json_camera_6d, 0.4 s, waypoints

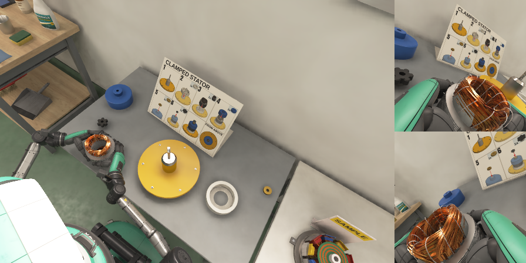R -407 89 933, -81 -31 49, 55 -70 46, 96, tips 5 -13 121, 20 113 120, 3 112 124, -15 103 122, -28 102 103. L -431 73 936, 76 64 12, -54 72 -44, 96, tips 6 12 122, 19 -113 121, 3 -111 124, -13 -107 120, -28 -102 104. Base. Camera 932, 10 -52 -85
{"right": {"position": [-0.407, 0.089, 0.933], "rotation": [-0.201, -0.641, -0.741, 0.547, -0.701, 0.458], "gripper": 0.096, "thumb": [0.005, -0.013, 0.121], "index": [0.020, 0.113, 0.120], "middle": [0.003, 0.112, 0.124], "ring": [-0.015, 0.103, 0.122], "little": [-0.028, 0.102, 0.103]}, "left": {"position": [-0.431, 0.073, 0.936], "rotation": [0.371, -0.271, -0.888, -0.536, 0.719, -0.443], "gripper": 0.096, "thumb": [0.006, 0.012, 0.122], "index": [0.019, -0.113, 0.121], "middle": [0.003, -0.111, 0.124], "ring": [-0.013, -0.107, 0.120], "little": [-0.028, -0.102, 0.104]}, "base": [0.000, 0.000, 0.000]}

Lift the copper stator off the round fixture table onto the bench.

{"right": {"position": [-0.407, 0.090, 0.935], "rotation": [-0.222, -0.607, -0.763, 0.551, -0.724, 0.415], "gripper": 0.095, "thumb": [0.013, 0.034, 0.123], "index": [0.020, 0.084, 0.127], "middle": [0.004, 0.093, 0.126], "ring": [-0.012, 0.098, 0.123], "little": [-0.028, 0.102, 0.103]}, "left": {"position": [-0.430, 0.077, 0.938], "rotation": [0.355, -0.240, -0.904, -0.550, 0.728, -0.409], "gripper": 0.094, "thumb": [0.014, -0.034, 0.123], "index": [0.020, -0.082, 0.128], "middle": [0.004, -0.092, 0.126], "ring": [-0.013, -0.097, 0.123], "little": [-0.028, -0.102, 0.104]}, "base": [0.000, 0.000, 0.000]}
